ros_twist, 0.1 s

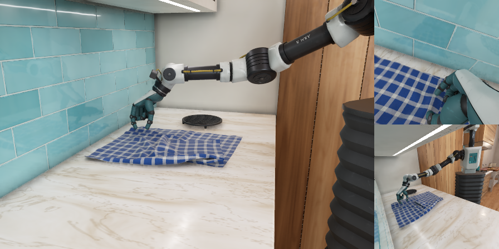R 429 -718 57, 22 28 -94, 62 -78 -9, 20, tips 15 23 124, 15 73 125, 6 44 74, -10 40 65, -21 39 59. Camera 825 321 376, -47 -84 -27, -87 49 0

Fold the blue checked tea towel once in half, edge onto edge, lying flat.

twist: {linear: {x: 0.008, y: 0.155, z: 0.057}, angular: {x: -0.10, y: 0.34, z: 0.13}}
gripper: {position: 0.024}
thumb: {thumb_x: 0.003, thumb_y: -0.018, thumb_z: 0.006}
index: {index_x: 0.000, index_y: 0.000, index_z: 0.000}
middle: {middle_x: 0.000, middle_y: 0.000, middle_z: 0.000}
ring: {ring_x: 0.000, ring_y: 0.000, ring_z: 0.000}
little: {little_x: -0.003, little_y: 0.000, little_z: 0.011}
